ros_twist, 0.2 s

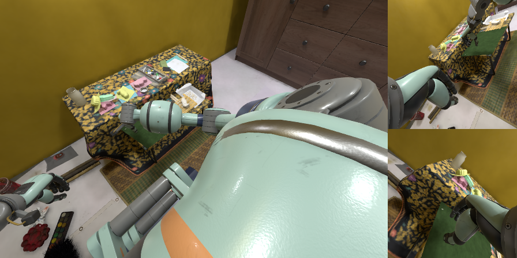R 606 -132 77, 1 -10 -99, 100 -1 1, 42, tips 15 18 124, 21 76 125, 4 75 125, -12 76 122. L 462 181 163, 0 0 -100, -87 50 1, 5, tips 15 -37 124, 21 -57 125, 4 -58 126, -12 -58 122. Camera 94 -47 678, 39 -41 -82, -71 -71 1

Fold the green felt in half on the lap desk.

right_twist: {linear: {x: 0.003, y: 0.007, z: -0.005}, angular: {x: 0.00, y: 0.00, z: 0.00}}
right_gripper: {position: 0.042}
right_thumb: {thumb_x: 0.000, thumb_y: 0.000, thumb_z: 0.000}
right_index: {index_x: 0.000, index_y: 0.000, index_z: 0.000}
right_middle: {middle_x: 0.000, middle_y: 0.000, middle_z: 0.000}
right_ring: {ring_x: 0.000, ring_y: 0.000, ring_z: 0.000}
left_twist: {linear: {x: 0.000, y: 0.000, z: 0.000}, angular: {x: 0.00, y: 0.00, z: 0.00}}
left_gripper: {position: 0.006}
left_thumb: {thumb_x: 0.000, thumb_y: 0.000, thumb_z: 0.000}
left_index: {index_x: 0.000, index_y: 0.000, index_z: 0.000}
left_middle: {middle_x: 0.000, middle_y: 0.000, middle_z: 0.000}
left_ring: {ring_x: 0.000, ring_y: 0.000, ring_z: 0.000}
